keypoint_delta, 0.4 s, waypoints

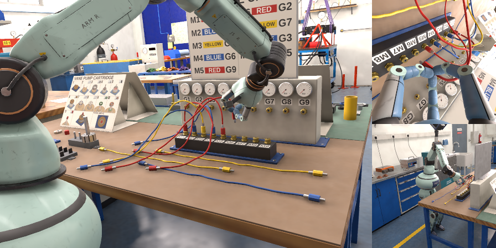R 138 220 966, -31 65 69, -14 -75 65, 3, tips 0 -10 130, 9 0 135, -9 2 134. Base. Camera 1179, -2 25 97, 100 9 0

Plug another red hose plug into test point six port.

R491548520517480526518485517t500501499i485496490m513496491
